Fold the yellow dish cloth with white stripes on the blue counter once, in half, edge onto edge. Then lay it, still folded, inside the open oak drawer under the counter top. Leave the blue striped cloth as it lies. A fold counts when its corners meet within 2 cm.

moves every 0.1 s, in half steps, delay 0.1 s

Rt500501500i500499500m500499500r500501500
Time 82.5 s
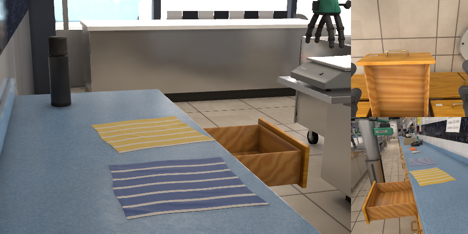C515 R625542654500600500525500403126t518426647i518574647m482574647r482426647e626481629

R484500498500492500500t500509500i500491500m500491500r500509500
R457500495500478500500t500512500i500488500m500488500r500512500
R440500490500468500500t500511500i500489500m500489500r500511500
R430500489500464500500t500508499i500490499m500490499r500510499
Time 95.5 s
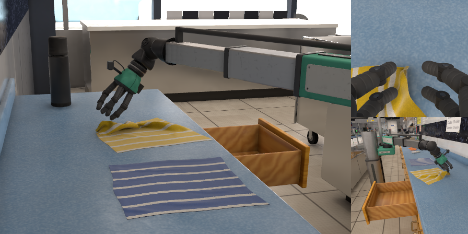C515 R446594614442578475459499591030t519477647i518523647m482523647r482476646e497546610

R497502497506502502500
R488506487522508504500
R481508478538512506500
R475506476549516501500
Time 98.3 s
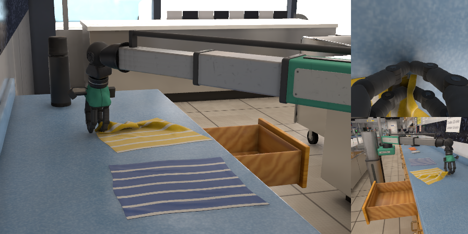C515 R438604608487594531461467586000t519495648i518507648m482506648r482490648e467546572

R506458489541500517500i500493498r500508499
R506452485538500518500t500509496i500487494m500488494r500512495
R506456485533500514500t500518491i500474486m500474486r500524487
R505476493519500507500t500527483i500462474m500462474r500536475
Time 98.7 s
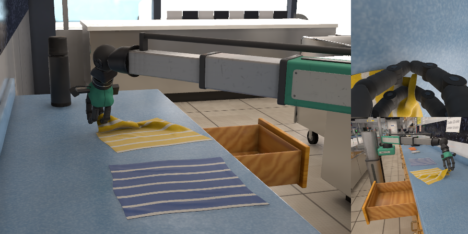C515 R439595606476579556467439572000t519496648i518507649m482506649r482492649e475546556

R501494498t500531479i500457468m500457467r500541469
Rt500530480r500541470
Rm500458468r500540471
Rm500459469
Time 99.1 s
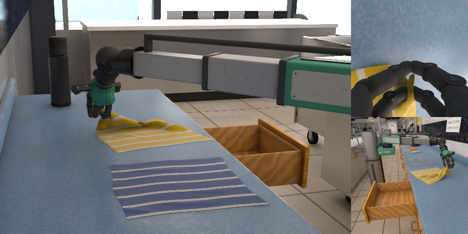C515 R439593606474576560469435569000t519498647i518507648m482505648r482492648e476546555

hold
R500500500
hold
hold
hold
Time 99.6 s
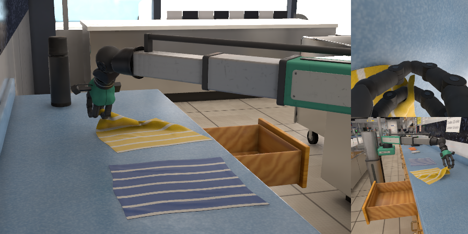C515 R439593606474576560469435569000t519498647i518507648m482505648r482492648e476546555

hold
hold
hold
hold
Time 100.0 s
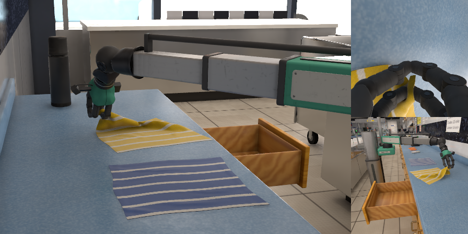C515 R439593606474576560469435569000t519498647i518507648m482504648r482492648e476546555

hold
hold
hold
hold
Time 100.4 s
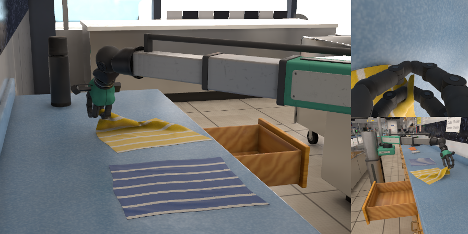C515 R439593606474576560469435569000t519498647i518507648m482504648r482492648e476546555

hold
hold
hold
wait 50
R505492493501496509500
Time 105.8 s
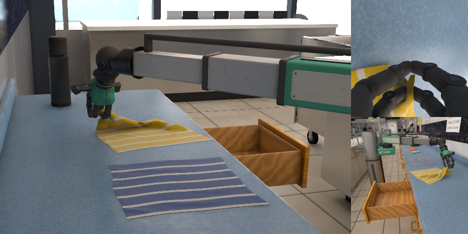C515 R439593606474576560469435569000t519498647i518507648m482504647r482492648e476546555

R511486487502494518500
R520476475504492525500
R521472465503490531500
R528472453498488533500
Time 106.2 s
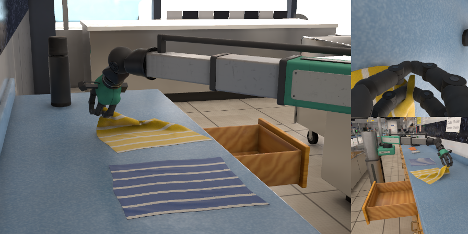C515 R441589602460569560475429566000t519498647i518507648m482504647r482492648e484546552

R534478444489486534500r500542470
R538488439481484529500m500460470
R538498437475482523500
R534510442472484513500
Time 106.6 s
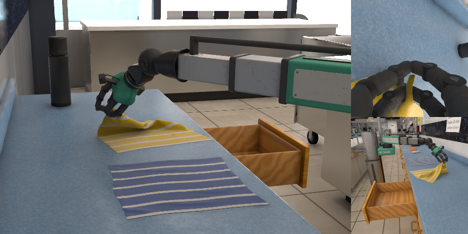C515 R448585588439563547485432571000t519498647i518507648m482503647r482491648e504546545

R530522447470486501500
R523530455469490493500
R520532463473492488500r500543469
R514532467477494483500
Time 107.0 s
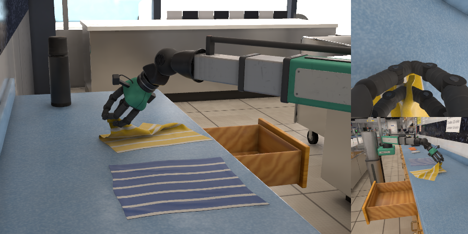C515 R455590577435571527479449583000t519498647i518507648m482503647r482491649e514546544

R511532470480494480500
R509528476485496482500
R506520483489498483500
R503512491
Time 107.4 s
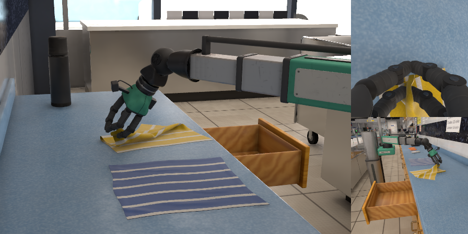C515 R457597570444582515470464588000t519498647i518507648m482503647r482491649e512546546

hold
hold
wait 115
R506504489504482495500
R510508478508462490500
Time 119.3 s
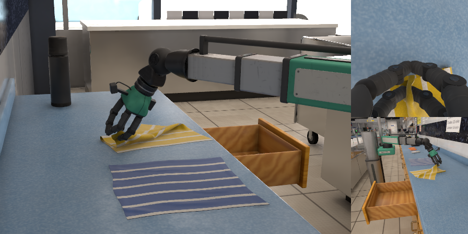C515 R458598569446583513469466589000t519498647i518507648m482503647r482491649e510546546

R511512476509456486500
R512516479508454484500
R510518480507454481500
R507516486507458481500
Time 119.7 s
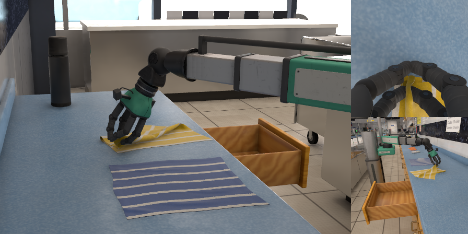C515 R460600564452588502440465572000t519498647i518507648m482503647r482490649e509546547

R503514491504468482500
R504510495503478486500
R501506496501488492500
hold
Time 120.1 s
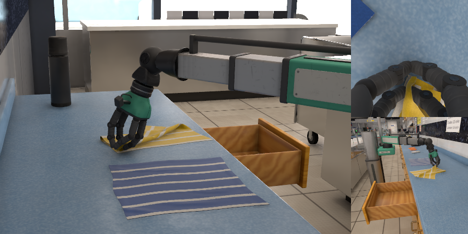C515 R462604562464593495419472551000t519498647i518507648m482502647r482490649e503546550

hold
hold
hold
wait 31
R499496502500502504500
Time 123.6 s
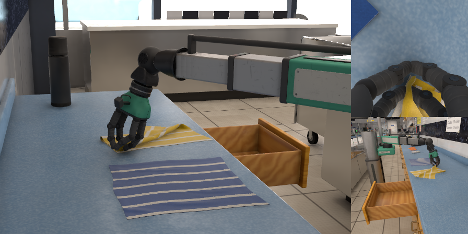C515 R462604561465594495418473551000t519498647i518507648m482502647r482490649e503546550

R494484515505516521500
R488470527511528534500
R486466531513530533500
R484468532514526526500
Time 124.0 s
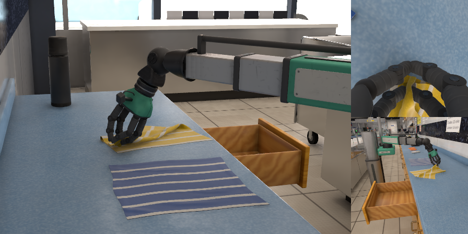C515 R459599566450586506432457560000t519498647i518507648m482502647r482491649e509546547

R484468532514524525500
R484466532514526525500
R480468535515526518500
R477474538517526513500
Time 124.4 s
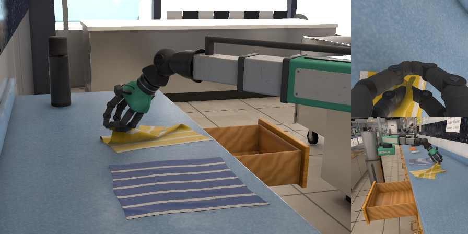C515 R455592574438574526454440565000t519498647i518507648m482502647r482491649e513546543

R474472541519526513500
R473470543519528513500
R464472561523532507500
R453474581526534499500
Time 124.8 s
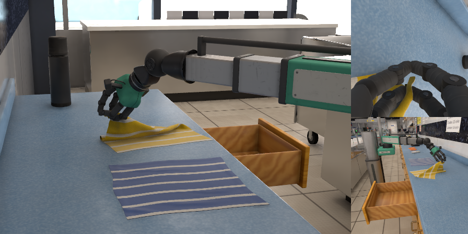C515 R450586585440564548474427563000t519498647i518507648m482502647r482491649e508546541

R447486585521530491500
R454498579514524484500
R465508560506514483500
R480514535499508485500
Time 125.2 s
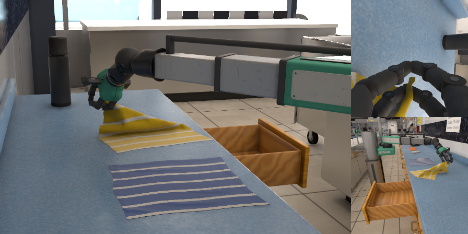C515 R440583603457560567479421558000t519498647i518507648m482502647r482491649e489546547

R500516500495504490500
R513516466492500493500
R525518443489498494500
R531522433487494495500
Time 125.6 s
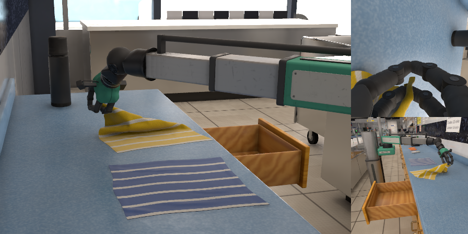C515 R441587601463566565474426562000t519498647i518507648m482502647r482491649e484546548

R533524429486490493500
R533528429483488489500
R531530435481486487500
R529532440480482486500
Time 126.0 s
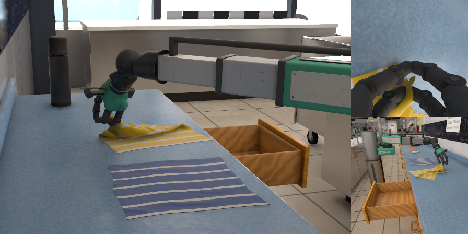C515 R448593584463576553465435568000t519498647i518507648m482502647r482491649e491546539

R526532448478482483500
R523530455479482482500
R518528464481484482500
R512524473480486484500
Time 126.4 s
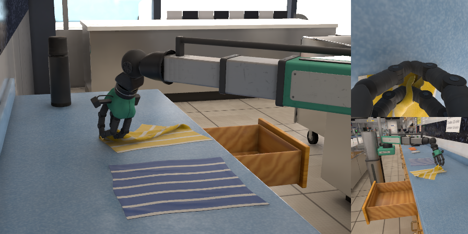C515 R454601572468588534447453570000t519498647i518507648m482502647r482490649e495546537

R510520480481490487500
R507514486485494488500
R503508493490496492500
hold
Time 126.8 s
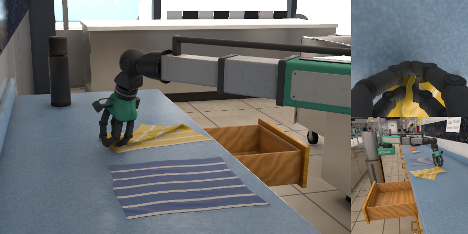C515 R455604568473594523439465572000t519498647i518507648m482502647r482490649e493546540

R502500501
hold
hold
hold
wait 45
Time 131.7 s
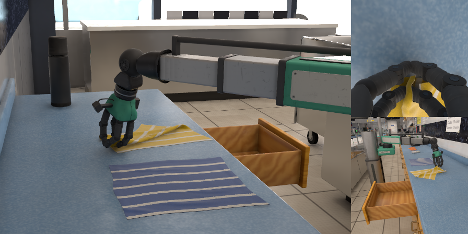C515 R456604568474594522439466572000t519498647i518507648m482502647r482490649e493546541

hold
hold
hold
hold
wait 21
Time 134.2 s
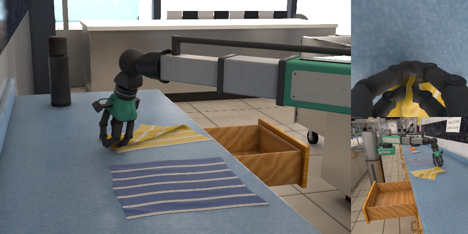C515 R456604568474594522439466572000t519498647i518507648m482502647r482490649e493546541

hold
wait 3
R505502498480502508500
R508502495461502513500
R510502497457498505500
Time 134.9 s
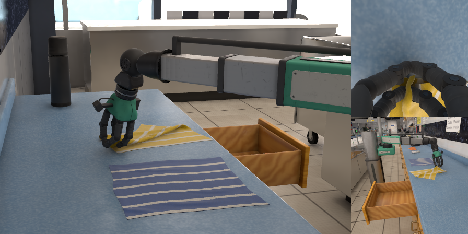C515 R456604568472594517440469574000t519498647i518507648m482502647r482490649e494546543

R505502498459494495500
R502502501466494489500
R499500502475496486500t500528481i500458469m500462471r500543469
R500500500486498491500t500519487i500468479m500473481r500533478
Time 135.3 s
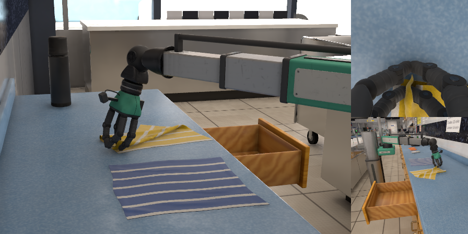C515 R457605566472595487438492578000t519498647i518507648m482502647r482490649e494546558

Rt500501496i500490493m500495495r500512492
Rt500488499i500508498m500512500r500495497
Rt500488500i500511499m500515500r500493498
Rm500515501r500492499
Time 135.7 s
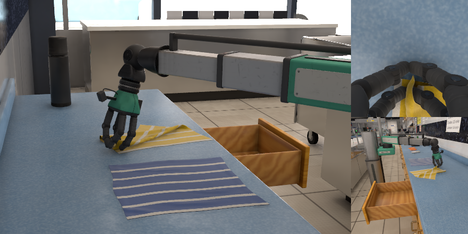C515 R458605566476595481438500578000t519493646i518506646m482505645r482490647e492546562

Rm500508501r500495501
Rm500502500
Rm500499500
hold
R500500500498500499500
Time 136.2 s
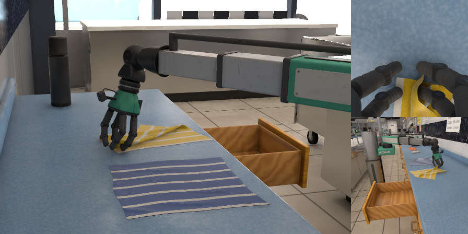C515 R458605566476595481438500578017t519484647i518517647m482517646r482483647e492546562

R510498497496500499500
R519498494494498500500
R519498488494498498500
R517500483
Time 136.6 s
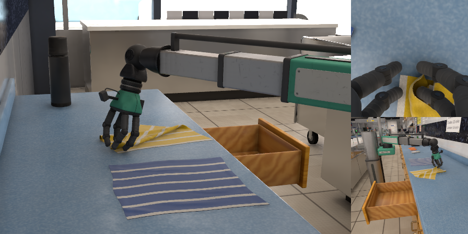C515 R460605565477595479437502578017t519484647i518517647m482516646r482483647e493546563

R513500481500500496500
R511502483500500496500
R505506487502500494500
R503506491507500494500
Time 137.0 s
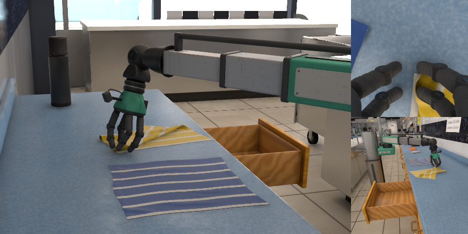C515 R463605561479595477437505578017t519484647i518517647m482516646r482483647e495546560

R501498496502500505500
R503490499499502521500
R504488500507504526500
R505490498517504523500
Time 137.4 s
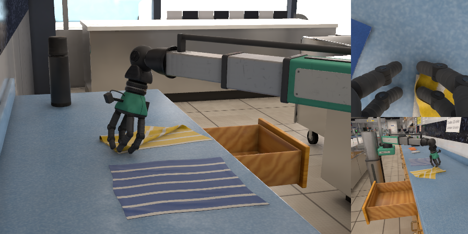C515 R463604560472594480438498578017t519484647i518517647m482516646r482483647e501546556

R504490495521504523500
R503486499523506524500t500496500i500504500m500504500r500496500
R507480522521500523500t500495500
R510478547521492523500
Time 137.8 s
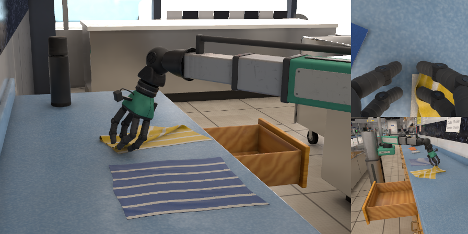C515 R464602560457590495442477578018t519483647i518517647m482517646r482482647e509546548

R512476564526490522500
R514476571533490521500
R516478578540488513500
R517480585545488506500
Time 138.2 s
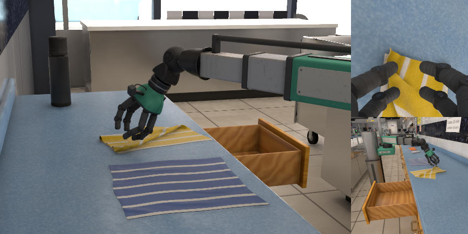C515 R466596574443582509443453567026t519479647i518521647m482520646r482479647e520546552

R515484591546490498500
R516488594546492491500
R514494593545492483500
R514498593543492476500
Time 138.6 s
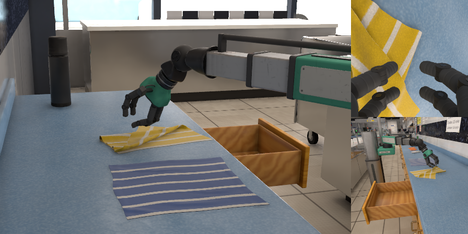C515 R470592597443575533435434539026t519479647i518521647m482520646r482479647e522546560

R513504592537492469500
R514508588528492464500
R512512583521492461500
R510516576512494462500
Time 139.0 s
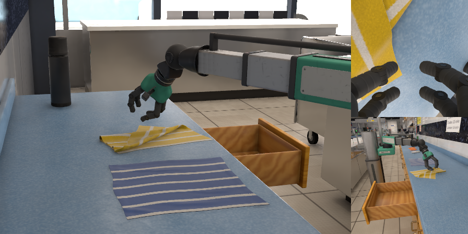C515 R474593615457576548420443519026t519479647i518521647m482520646r482479647e517546568

R507520567504494465500
R507518556500494470500
R505512532498496482500
R501504509
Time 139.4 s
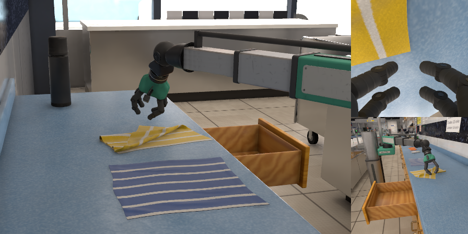C515 R476597631475583550407465512026t519479647i518521647m482520646r482479647e508546582

hold
hold
R496504494500494496500
R492508488495488490500
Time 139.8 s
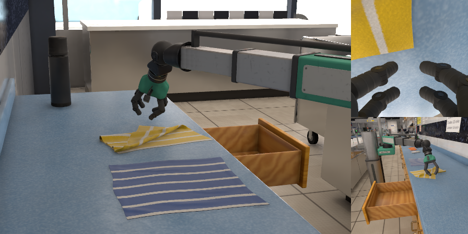C515 R476598632477584549406468511026t519479647i518521647m482520646r482479647e508546583

R491518490488490487500
R493526495478494485500
R494532500468496484500
R497530503462498482500
